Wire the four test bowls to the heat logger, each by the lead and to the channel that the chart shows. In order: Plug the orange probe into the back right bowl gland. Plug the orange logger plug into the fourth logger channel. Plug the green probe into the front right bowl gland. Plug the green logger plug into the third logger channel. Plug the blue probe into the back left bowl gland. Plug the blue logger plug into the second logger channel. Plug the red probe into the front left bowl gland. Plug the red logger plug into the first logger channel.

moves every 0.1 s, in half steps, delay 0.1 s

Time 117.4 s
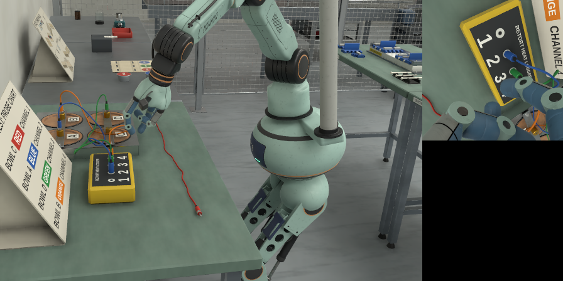C523 R462629558468594506429472565026t500529602i515509646m485509646e528543623

R544482493475514477500
R547490494474514475500
R547498494474514475500
R547504494475514477500
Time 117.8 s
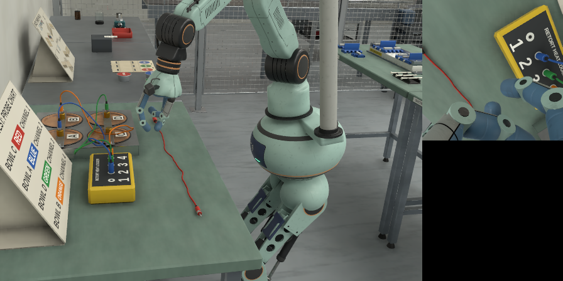C523 R473626556483598489434497575026t500529602i515509646m485509646e530537630

R547514494475514477500
R544522493473514478500
R540530495473516478500
R537536497475516477500
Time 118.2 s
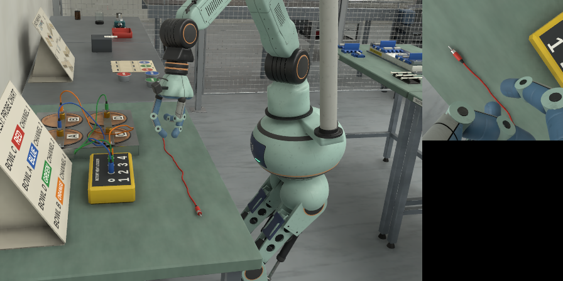C523 R483630554497596472445522580026t500529602i515509646m485509646e532533635

R531540497474514475500
R529542497472514477500
R526542496473514478500
R526544496473514478500
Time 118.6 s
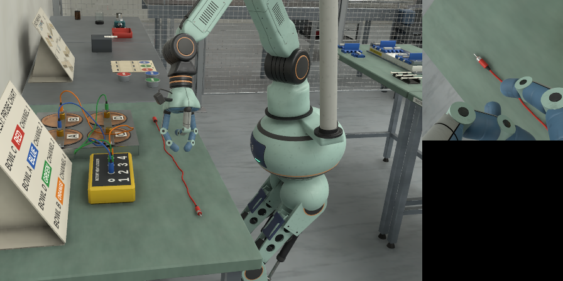C523 R490637553508589456458543580026t500529602i515509646m485509646e530533638

R525546495473514478500
R522548495473514478500
R518542493476512481500
R513538494483510486500
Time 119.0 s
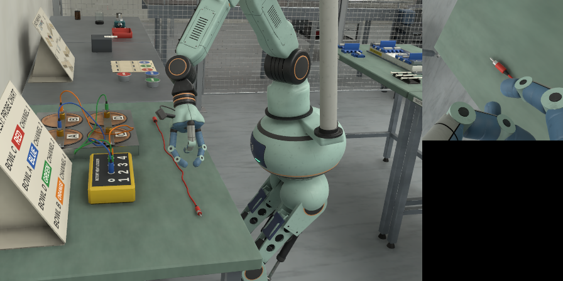C523 R496647552516577439475563573026t500528602i515509646m485509646e526536636

R511536491491506492500
R508532491
R505520493
hold
